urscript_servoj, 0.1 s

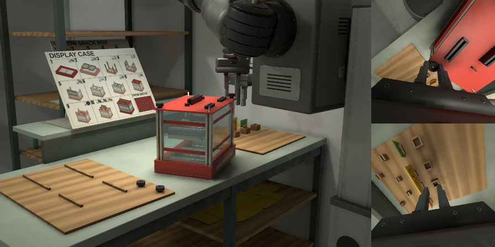R joints 101 24 -123 64 -68 21 41, 642 -318 147, 0 0 -100, -100 0 0, 20. L joints 110 -15 -106 81 -72 22 150, 470 -94 228, 0 0 -100, 59 81 0, 23. Torso joints 804. Base. Camera -587 957 454, 76 -61 -22, -63 -78 0
servoj([1.7568, 0.4248, -2.1496, 1.1192, -1.1838, 0.3667, 0.7182]) # right
rq_move(208) # right
servoj([1.9151, -0.2576, -1.8465, 1.4093, -1.2609, 0.3839, 2.6180]) # left
rq_move(201) # left
set_torso([0.804])
set_base([0.000, 0.000, 0.0000])

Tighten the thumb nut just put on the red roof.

servoj([1.9384, -0.2599, -1.8818, 1.4266, -1.2138, 0.4067, 2.3358]) # left
rq_move(255) # left
set_base([0.000, 0.000, 0.0001])
